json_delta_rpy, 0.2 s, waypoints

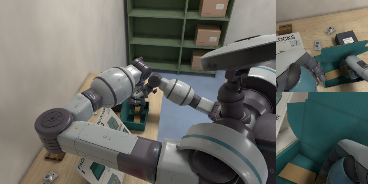R 663 -240 43, -16 21 -96, 82 57 -1, 8, tips 21 37 153, 24 76 155, 9 54 81. L 558 -154 276, -20 -54 -82, -68 -52 51, 28, tips 21 -34 153, 29 -83 154, 5 -82 155. Base. Camera 8 563 1018, 49 -62 -61, -79 -62 -1

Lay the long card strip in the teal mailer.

{"right": {"position": {"x": -2.7, "y": -1.6, "z": 17.4}, "grip": 0.00, "thumb": {"thumb_x": 0.7, "thumb_y": 7.1, "thumb_z": -1.6}, "index": {"index_x": 0.9, "index_y": -6.6, "index_z": -1.9}, "middle": {"middle_x": 0.0, "middle_y": 1.1, "middle_z": -0.4}}, "left": {"position": {"x": 12.1, "y": -22.3, "z": -20.2}, "rotation": {"roll": -0.1, "pitch": -0.7, "yaw": 0.0}, "thumb": {"thumb_x": 0.1, "thumb_y": -0.3, "thumb_z": 0.9}, "index": {"index_x": 0.8, "index_y": -0.2, "index_z": 0.8}}, "base": {"forward": 0.0, "left": 0.2, "turn_left": 0.0}}
